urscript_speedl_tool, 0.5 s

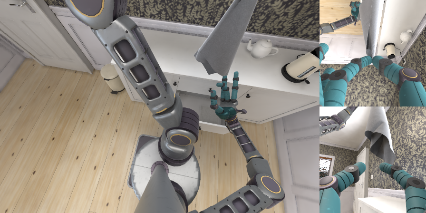R 343 683 381, -57 -69 45, 62 0 78, 36, tips 0 -33 232, 37 164 206, 0 30 234, -37 164 206. L 266 136 475, 49 87 -8, 16 0 99, 0, tips 0 13 232, 37 -124 232, 0 -14 236, -37 -124 232. Camera 1738, 0 93 37, 100 0 0

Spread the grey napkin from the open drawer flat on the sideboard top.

speedl(in_tool([-0.002, -0.002, 0.004, 0.00, 0.00, 0.00]), a=5) # right
rq_move(210) # right
set_thumb([0.000, 0.000, 0.000]) # right
set_index([0.000, 0.000, 0.000]) # right
set_middle([0.000, 0.000, 0.000]) # right
set_ring([0.000, 0.000, 0.000]) # right
speedl(in_tool([-0.004, -0.002, -0.006, -0.02, 0.01, -0.03]), a=5) # left
rq_move(255) # left
set_thumb([0.000, 0.000, 0.000]) # left
set_index([0.000, 0.000, 0.000]) # left
set_middle([0.000, 0.000, 0.000]) # left
set_ring([0.000, 0.000, 0.000]) # left
